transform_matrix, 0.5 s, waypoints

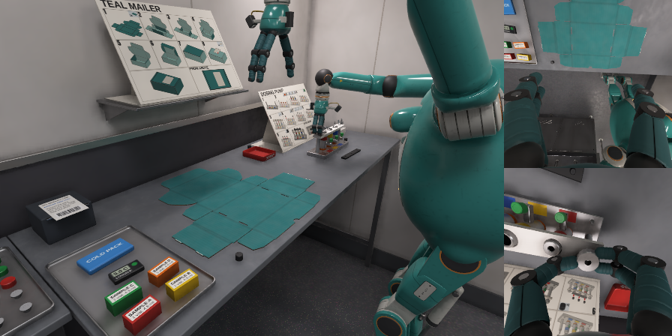R 523 -165 105, 1 -1 -100, -27 96 -1, 19, tips 0 -20 129, 12 17 130, -12 15 130. L 396 378 398, 1 0 -100, 0 -100 0, 126, tips 0 75 145, 12 -74 147, -12 -74 147. Base. Camera -34 1007 461, 57 -72 -38, -78 -62 0
right matrix: -0.963 -0.270 0.009 0.523 -0.270 0.963 -0.007 -0.165 -0.007 -0.009 -1.000 0.105; gripper: 0.019; thumb: 0.000 -0.020 0.129; index: 0.012 0.017 0.130; middle: -0.012 0.015 0.130
left matrix: 1.000 0.001 0.006 0.396 0.001 -1.000 0.005 0.378 0.006 -0.005 -1.000 0.398; gripper: 0.126; thumb: 0.000 0.075 0.145; index: 0.012 -0.074 0.147; middle: -0.012 -0.074 0.147
base: 0.000 0.000 0.000

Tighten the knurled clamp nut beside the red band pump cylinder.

right matrix: -0.920 0.393 0.009 0.522 0.393 0.920 -0.014 -0.167 -0.013 -0.009 -1.000 0.104; gripper: 0.005; thumb: 0.000 -0.003 0.119; index: 0.012 0.003 0.123; middle: -0.012 0.002 0.123
left matrix: 1.000 0.001 0.006 0.395 0.001 -1.000 0.005 0.378 0.006 -0.005 -1.000 0.398
